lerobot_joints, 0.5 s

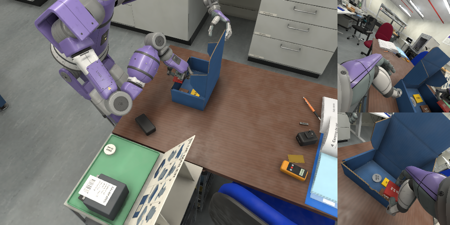R joints 65 17 -68 126 11 -106 65, 389 32 846, -5 -2 -100, 99 15 -5, 25, tips 16 19 107, 16 74 108, 6 45 65, -10 42 57. L joints -35 114 2 89 53 53 102, 461 324 892, 3 -91 -42, -100 -4 1, 52, tips 15 -14 124, 21 -81 126, 4 -80 125, -12 -81 122. Torso joints 410. Base. Camera 768 -765 1771, -29 52 -80, 90 44 -4
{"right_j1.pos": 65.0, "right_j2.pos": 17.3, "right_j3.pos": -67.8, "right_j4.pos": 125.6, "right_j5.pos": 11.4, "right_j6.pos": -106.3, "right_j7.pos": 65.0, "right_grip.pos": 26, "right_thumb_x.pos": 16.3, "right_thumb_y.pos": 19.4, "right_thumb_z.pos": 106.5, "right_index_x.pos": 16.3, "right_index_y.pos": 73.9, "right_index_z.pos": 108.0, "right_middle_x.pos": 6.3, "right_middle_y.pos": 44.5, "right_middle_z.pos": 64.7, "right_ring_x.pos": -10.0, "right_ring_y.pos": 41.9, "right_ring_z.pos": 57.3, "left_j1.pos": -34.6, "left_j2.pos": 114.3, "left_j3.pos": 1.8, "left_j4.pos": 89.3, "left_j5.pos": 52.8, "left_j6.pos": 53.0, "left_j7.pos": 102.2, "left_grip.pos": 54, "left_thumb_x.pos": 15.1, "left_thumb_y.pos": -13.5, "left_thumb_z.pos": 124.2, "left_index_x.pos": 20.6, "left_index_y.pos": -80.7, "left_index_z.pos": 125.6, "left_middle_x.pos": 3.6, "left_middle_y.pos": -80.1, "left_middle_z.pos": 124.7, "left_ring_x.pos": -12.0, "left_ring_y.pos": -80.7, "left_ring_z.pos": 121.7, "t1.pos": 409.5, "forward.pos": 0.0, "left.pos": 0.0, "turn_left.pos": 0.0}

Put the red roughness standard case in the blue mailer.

{"right_j1.pos": 67.5, "right_j2.pos": 2.2, "right_j3.pos": -71.3, "right_j4.pos": 108.7, "right_j5.pos": 5.5, "right_j6.pos": -105.3, "right_j7.pos": 68.7, "right_grip.pos": 10, "right_thumb_x.pos": 16.4, "right_thumb_y.pos": 22.5, "right_thumb_z.pos": 105.7, "right_index_x.pos": 16.7, "right_index_y.pos": 69.2, "right_index_z.pos": 106.9, "right_middle_x.pos": 6.3, "right_middle_y.pos": 44.6, "right_middle_z.pos": 64.7, "right_ring_x.pos": -10.0, "right_ring_y.pos": 41.9, "right_ring_z.pos": 57.2, "left_j1.pos": -34.8, "left_j2.pos": 114.3, "left_j3.pos": 1.9, "left_j4.pos": 89.2, "left_j5.pos": 52.9, "left_j6.pos": 53.1, "left_j7.pos": 102.1, "left_grip.pos": 54, "left_thumb_x.pos": 15.3, "left_thumb_y.pos": -14.0, "left_thumb_z.pos": 124.2, "left_index_x.pos": 20.6, "left_index_y.pos": -80.7, "left_index_z.pos": 125.6, "left_middle_x.pos": 3.7, "left_middle_y.pos": -80.4, "left_middle_z.pos": 124.6, "left_ring_x.pos": -12.0, "left_ring_y.pos": -80.9, "left_ring_z.pos": 121.7, "t1.pos": 409.9, "forward.pos": 0.1, "left.pos": 0.2, "turn_left.pos": 0.0}
